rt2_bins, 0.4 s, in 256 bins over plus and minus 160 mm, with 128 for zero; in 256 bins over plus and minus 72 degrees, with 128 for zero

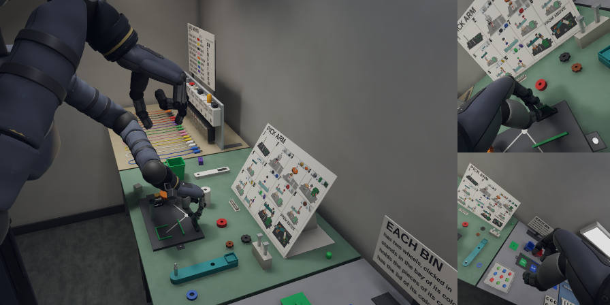R 420 -301 557, 0 0 -100, 98 19 0, 23, tips 14 21 124, 15 74 125, 6 43 74, -10 40 66, -21 39 59. L 496 62 61, 7 1 -100, -96 -26 -7, 0, tips 15 -38 124, 24 -51 126, 7 -53 125, -10 -42 56, -22 -42 51. Base. Camera 426 -872 788, 17 87 -47, 98 -18 1

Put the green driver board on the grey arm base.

0 128 128 128 128 128 128 193 128 128 128 128 128 128 128 128 128 128 128 128 128 128 128 127 127 121 128 128 128 255 129 127 127 128 128 128 128 128 128 128 127 127 128 128 128 128 128 128
